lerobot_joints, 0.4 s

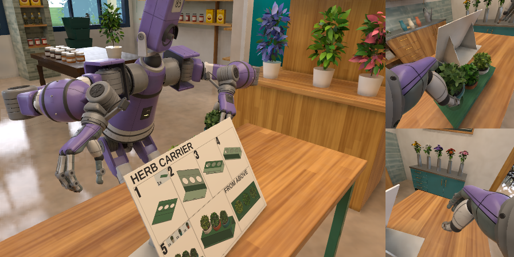R joints 127 86 -86 117 43 -96 118, 495 -493 201, 45 -9 -89, 7 -99 14, 39, tips 15 20 124, 21 74 125, 4 74 125, -13 75 121. L joints 109 55 -70 134 73 -63 62, 419 35 156, -17 -36 -92, -90 44 0, 68, tips 15 -8 125, 24 -91 126, 6 -91 125, -10 -44 55. Torso joints 359. Base. Camera 1073 -724 588, -65 64 -40, 70 71 1
{"right_j1.pos": 127.4, "right_j2.pos": 85.6, "right_j3.pos": -86.3, "right_j4.pos": 117.5, "right_j5.pos": 43.5, "right_j6.pos": -96.2, "right_j7.pos": 118.4, "right_grip.pos": 41, "right_thumb_x.pos": 15.1, "right_thumb_y.pos": 19.7, "right_thumb_z.pos": 124.2, "right_index_x.pos": 21.4, "right_index_y.pos": 73.9, "right_index_z.pos": 125.5, "right_middle_x.pos": 3.8, "right_middle_y.pos": 73.9, "right_middle_z.pos": 125.4, "right_ring_x.pos": -12.9, "right_ring_y.pos": 74.6, "right_ring_z.pos": 121.3, "left_j1.pos": 108.8, "left_j2.pos": 54.8, "left_j3.pos": -69.8, "left_j4.pos": 133.8, "left_j5.pos": 73.5, "left_j6.pos": -62.9, "left_j7.pos": 62.3, "left_grip.pos": 71, "left_thumb_x.pos": 15.4, "left_thumb_y.pos": -8.1, "left_thumb_z.pos": 124.6, "left_index_x.pos": 23.9, "left_index_y.pos": -90.7, "left_index_z.pos": 125.5, "left_middle_x.pos": 5.7, "left_middle_y.pos": -91.4, "left_middle_z.pos": 125.3, "left_ring_x.pos": -10.0, "left_ring_y.pos": -43.6, "left_ring_z.pos": 55.5, "t1.pos": 359.5, "forward.pos": 0.0, "left.pos": 0.0, "turn_left.pos": 0.0}

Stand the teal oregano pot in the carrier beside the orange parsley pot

{"right_j1.pos": 127.4, "right_j2.pos": 85.6, "right_j3.pos": -86.3, "right_j4.pos": 117.5, "right_j5.pos": 43.5, "right_j6.pos": -96.2, "right_j7.pos": 118.4, "right_grip.pos": 41, "right_thumb_x.pos": 15.5, "right_thumb_y.pos": 20.0, "right_thumb_z.pos": 124.8, "right_index_x.pos": 21.4, "right_index_y.pos": 74.6, "right_index_z.pos": 125.5, "right_middle_x.pos": 3.7, "right_middle_y.pos": 73.3, "right_middle_z.pos": 125.8, "right_ring_x.pos": -12.9, "right_ring_y.pos": 74.6, "right_ring_z.pos": 121.3, "left_j1.pos": 105.9, "left_j2.pos": 56.1, "left_j3.pos": -70.8, "left_j4.pos": 134.3, "left_j5.pos": 70.7, "left_j6.pos": -60.9, "left_j7.pos": 61.6, "left_grip.pos": 55, "left_thumb_x.pos": 19.7, "left_thumb_y.pos": -57.0, "left_thumb_z.pos": 110.3, "left_index_x.pos": 22.7, "left_index_y.pos": -67.8, "left_index_z.pos": 124.4, "left_middle_x.pos": 5.7, "left_middle_y.pos": -61.3, "left_middle_z.pos": 119.3, "left_ring_x.pos": -10.0, "left_ring_y.pos": -42.6, "left_ring_z.pos": 56.5, "t1.pos": 359.5, "forward.pos": 0.0, "left.pos": 0.0, "turn_left.pos": 0.0}
